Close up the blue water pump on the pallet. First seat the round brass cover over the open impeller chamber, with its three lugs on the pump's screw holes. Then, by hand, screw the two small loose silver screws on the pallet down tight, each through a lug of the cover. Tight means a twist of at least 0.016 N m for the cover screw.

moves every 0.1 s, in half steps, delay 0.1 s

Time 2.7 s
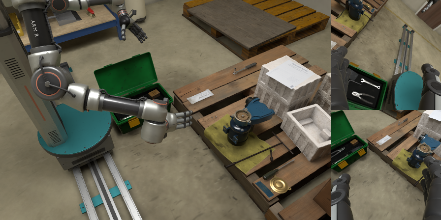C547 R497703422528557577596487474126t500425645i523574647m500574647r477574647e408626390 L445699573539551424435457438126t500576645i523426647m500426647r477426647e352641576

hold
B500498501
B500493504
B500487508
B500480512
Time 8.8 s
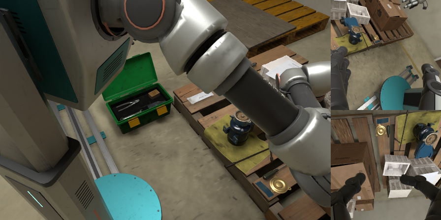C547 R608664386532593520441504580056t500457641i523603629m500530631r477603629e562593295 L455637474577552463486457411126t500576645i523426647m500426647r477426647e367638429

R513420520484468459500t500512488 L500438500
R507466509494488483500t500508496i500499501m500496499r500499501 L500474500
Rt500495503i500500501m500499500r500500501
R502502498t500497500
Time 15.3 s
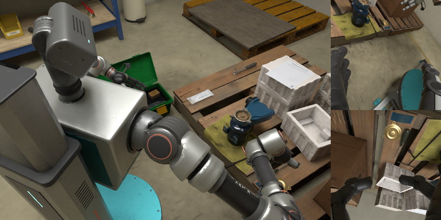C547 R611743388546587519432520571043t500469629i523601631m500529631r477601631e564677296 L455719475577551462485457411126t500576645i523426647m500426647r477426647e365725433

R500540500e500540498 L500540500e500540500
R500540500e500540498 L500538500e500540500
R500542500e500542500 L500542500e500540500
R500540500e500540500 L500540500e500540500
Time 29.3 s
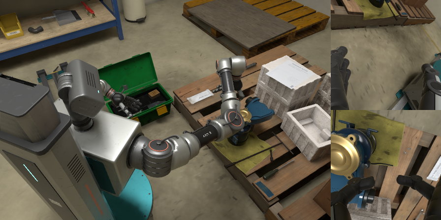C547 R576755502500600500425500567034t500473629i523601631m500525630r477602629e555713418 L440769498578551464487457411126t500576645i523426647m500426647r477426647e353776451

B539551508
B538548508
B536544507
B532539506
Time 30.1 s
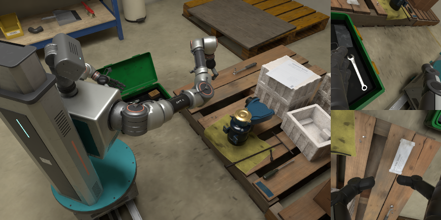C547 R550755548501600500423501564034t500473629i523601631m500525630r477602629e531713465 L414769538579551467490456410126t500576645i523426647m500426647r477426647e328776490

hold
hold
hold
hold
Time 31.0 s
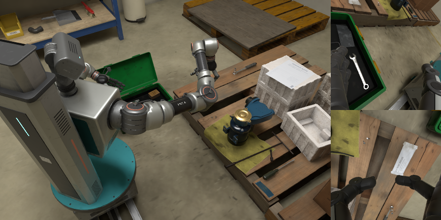C547 R553755536501600500418501557027t500477629i523601631m500521630r477602629e540715450 L413769538579551467490457410126t500576645i523426647m500426647r477426647e327776491

R523566422500428502500
R519592448498418502500t500503500
R514608472498414502500t500499500m500498500
R510612485500414502500t500502498i500501499m500494497r500497503
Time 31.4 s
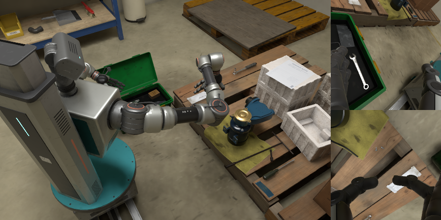C547 R557768522501600500401501512022t500479629i523600632m500518630r477602629e544718437 L413769538579551467491457410126t500576645i523426647m500426647r477426647e327776491

R509612493500418500500t500500499i500503497m500499500r500501500
R506610497502426500500t500504499i500501499m500496499r500498502
R506598497502440500500t500501501i500504496m500503502r500501499
R506584499502456498500t500501501
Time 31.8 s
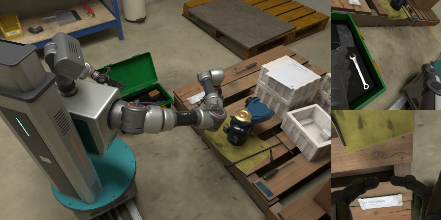C547 R559792520499600500412499452018t500480628i523599632m500515629r477602630e542725437 L413769538579551467491457410126t500576645i523426647m500426647r477426647e327776491

R504566499500476498500i500504496m500503501
R502550500r500503497
R502528498
Rr500503497
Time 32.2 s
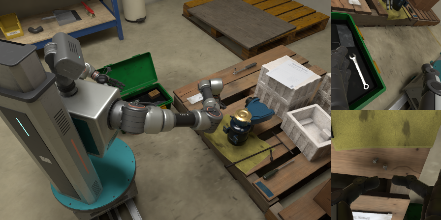C547 R560807520500600499424499435019t500481629i523599632m500517631r477600631e539730439 L413769538579551467491457410126t500576645i523426647m500426647r477426647e327776491

hold
hold
R500518500500494502500
R498536500498490502500
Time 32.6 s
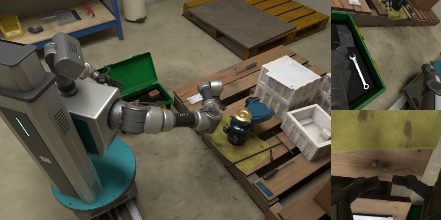C547 R560809519500600500424500435019t500481629i523599632m500517631r477600631e539731439 L413769538579551467490457410126t500576645i523426647m500426647r477426647e327776491

R498540500498492502500
R500530500
R500524500500498500500
R500518500
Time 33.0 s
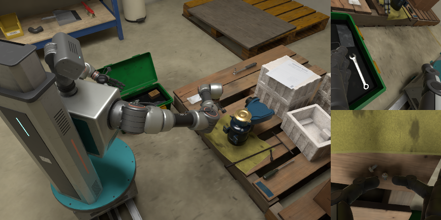C547 R560817519498600498428498431019t500481629i523599632m500517631r477600631e535734442 L413769538579551467490457410126t500576645i523426647m500426647r477426647e327776491

hold
R500502500
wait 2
R500500498
R500496498
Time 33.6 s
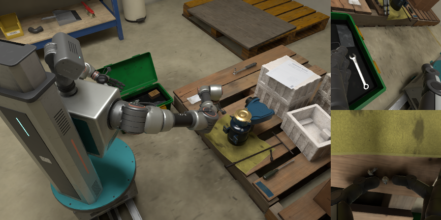C547 R560818519499600499428498430019t500481629i523599632m500517631r477600631e535734442 L413769538579551467490457410126t500576645i523426647m500426647r477426647e327776491

hold
R500498498
R500502498
R500506500
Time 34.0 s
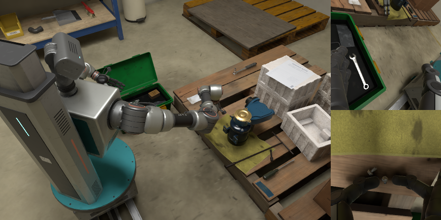C547 R560818519499600498428498430019t500481629i523599632m500517631r477600631e535734442 L413769538579551467490457410126t500576645i523426647m500426647r477426647e327776491

hold
hold
R498500500
R498496500
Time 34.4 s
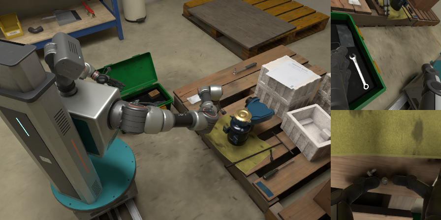C547 R560818519499600498428498431019t500481629i523599632m500517631r477600631e535734442 L413769538579551467490457410126t500576645i523426647m500426647r477426647e327776491

hold
hold
R500502500
R500504500
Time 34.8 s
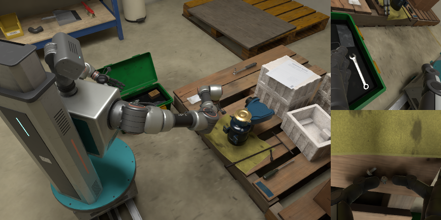C547 R560818519499600498428498431019t500481629i523599632m500517631r477600631e535734442 L413769538579551467490457410126t500576645i523426647m500426647r477426647e327776491

R500504500
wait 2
R500502500
Rt500502500i500504497m500497500r500502498
Rt500505500m500495500
Rm500495500
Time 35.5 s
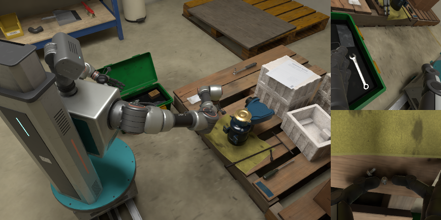C547 R560818519499600499428498431015t500483628i523601631m500515631r477600632e535734442 L413769538579551467490457410126t500576645i523426647m500426647r477426647e327776491

Rm500495500
Rt500503501m500495500
Rt500503500m500495500
Rt500500499i500499501m500498499
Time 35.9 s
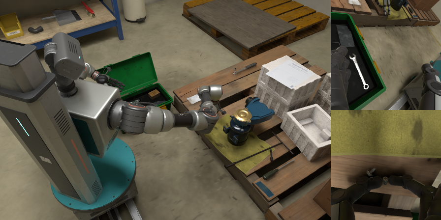C547 R560818519499600498428498431008t500486629i523602629m500511631r477599632e535734442 L413769538579551467490457410126t500576645i523426647m500426647r477426647e327776491

Rt500501498i500496503m500496497r500500499
Ri500494505r500497503
Rt500503499i500494505m500495498r500496504
Ri500494505m500495498r500496503
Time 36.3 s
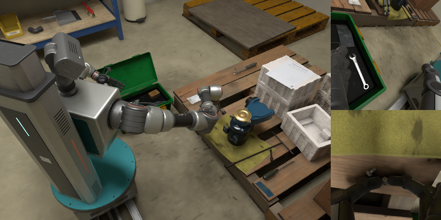C547 R560818519499600498428498431007t500486628i523598633m500510630r477596635e535734442 L413769538579551467490457410126t500576645i523426647m500426647r477426647e327776491

Ri500494505r500496503
Ri500494505
R500500500
R500498500
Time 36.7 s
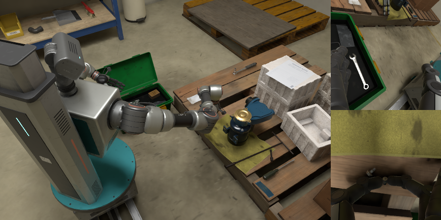C547 R560818519498600498428497431006t500486628i523597635m500510630r477591638e535734442 L413769538579551467490457410126t500576645i523426647m500426647r477426647e327776491

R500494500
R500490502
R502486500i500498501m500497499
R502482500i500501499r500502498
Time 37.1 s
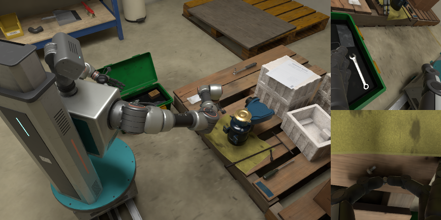C547 R559817519498600498428498431005t500487628i523592638m500509630r477591639e536734442 L413769538579551467490457410126t500576645i523426647m500426647r477426647e327776491

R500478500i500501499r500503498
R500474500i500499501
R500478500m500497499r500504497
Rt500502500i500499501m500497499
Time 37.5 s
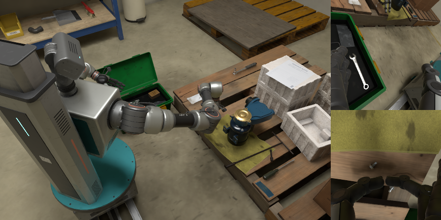C547 R560811519499600499428498430000t500488628i523592638m500506629r477593637e538732440 L413769538579551467490457410126t500576645i523426647m500426647r477426647e327776491

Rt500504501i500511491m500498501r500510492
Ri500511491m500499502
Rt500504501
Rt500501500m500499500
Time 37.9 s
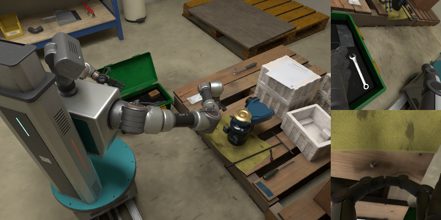C547 R560811519499600498428498431000t500490629i523600631m500506631r477600632e538731440 L413769538579551467490457410126t500576645i523426647m500426647r477426647e327776491

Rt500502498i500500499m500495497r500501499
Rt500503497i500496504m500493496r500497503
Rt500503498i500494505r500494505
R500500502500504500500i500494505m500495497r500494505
